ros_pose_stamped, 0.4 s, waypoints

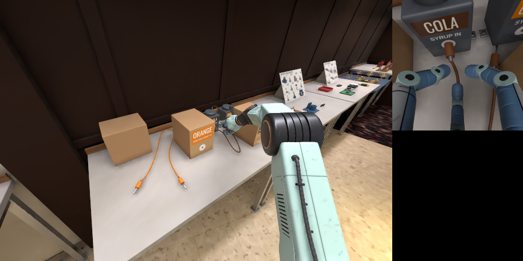R 682 -293 87, 73 9 -68, -33 -83 -45, 26, tips 0 -21 147, 18 11 146, -18 10 146. Base. Camera 63 174 564, 76 -34 -55, -41 -91 0
pose: {position: {x: 0.6825, y: -0.2930, z: 0.0865}, orientation: {x: -0.883, y: 0.249, z: -0.368, w: 0.152}}
gripper: {position: 0.0255}
thumb: {thumb_x: 0.0000, thumb_y: -0.0209, thumb_z: 0.1468}
index: {index_x: 0.0177, index_y: 0.0107, index_z: 0.1464}
middle: {middle_x: -0.0181, middle_y: 0.0102, middle_z: 0.1464}
base: {forward: 0.0000, left: 0.0000, turn_left: 0.000}

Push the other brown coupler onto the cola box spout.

pose: {position: {x: 0.6783, y: -0.3181, z: 0.0828}, orientation: {x: -0.928, y: 0.094, z: -0.359, w: -0.034}}
gripper: {position: 0.0256}
thumb: {thumb_x: 0.0000, thumb_y: -0.0214, thumb_z: 0.1465}
index: {index_x: 0.0177, index_y: 0.0107, index_z: 0.1463}
middle: {middle_x: -0.0180, middle_y: 0.0101, middle_z: 0.1465}
base: {forward: 0.0000, left: 0.0001, turn_left: 0.000}
